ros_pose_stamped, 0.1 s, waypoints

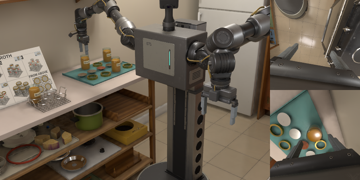R 10 -834 142, 0 0 -100, -21 -98 0, 86. L 375 510 228, 0 0 -100, 0 100 0, 110. Base. Camera 1330 1070 801, -63 -67 -39, -71 70 -4
right_pose: {position: {x: 0.0101, y: -0.8342, z: 0.1420}, orientation: {x: 0.995, y: -0.104, z: 0.001, w: 0.001}}
right_gripper: {position: 0.0855}
left_pose: {position: {x: 0.3746, y: 0.5099, z: 0.2279}, orientation: {x: 0.000, y: -1.000, z: 0.000, w: 0.000}}
left_gripper: {position: 0.1100}
base: {forward: 0.0000, left: 0.0000, turn_left: 0.000}

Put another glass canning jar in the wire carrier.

right_pose: {position: {x: 0.0099, y: -0.8321, z: 0.1269}, orientation: {x: 0.994, y: -0.106, z: 0.003, w: -0.004}}
left_pose: {position: {x: 0.3744, y: 0.5101, z: 0.2283}, orientation: {x: 0.000, y: -1.000, z: 0.000, w: 0.000}}
base: {forward: 0.0006, left: 0.0000, turn_left: 0.000}
